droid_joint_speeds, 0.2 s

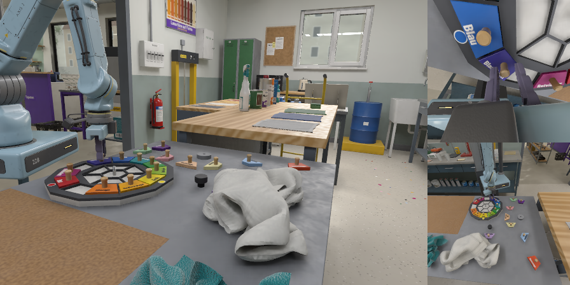R joints 8 31 -3 138 2 12 -32, 395 -66 47, 0 -1 -100, 22 -98 1, 25. Torso joints 531. Base. Camera 734 -825 268, -2 97 -23, 100 3 3

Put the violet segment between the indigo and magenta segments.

[-0.11, -0.23, -0.08, -0.04, -0.03, 0.30, 0.06, 0.65, 0.000, 0.000, 0.000, 0.00]
